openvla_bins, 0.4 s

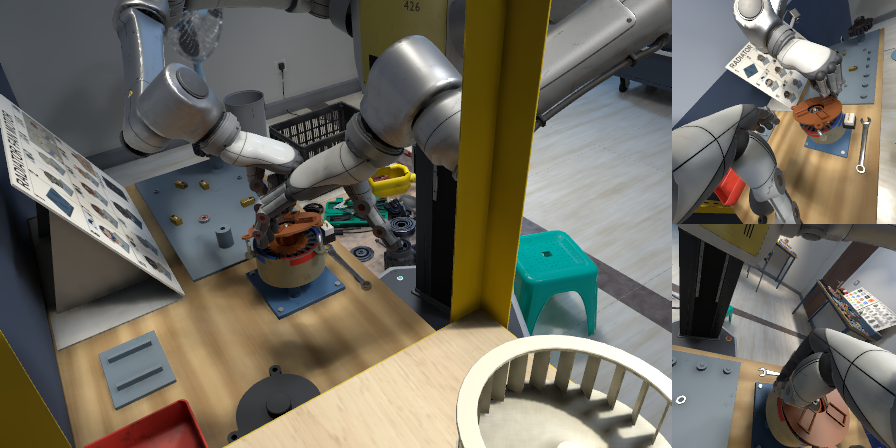R -83 -26 856, 12 82 56, 99 -15 1, 0, tips 17 43 132, 18 56 134, 7 48 69, -11 46 61. L -7 18 683, 8 82 57, 98 5 -21, 104, tips 6 29 124, 25 -129 124, 7 -129 125, -11 -131 120. Base. Camera 553, -8 -82 -56

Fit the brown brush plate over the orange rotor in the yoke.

128 126 127 128 128 128 0 128 124 129 127 131 129 128 128 130 128 128 131 128 128 128 128 128 128 255 128 128 128 128 128 128 128 128 128 128 128 128 128 128 128
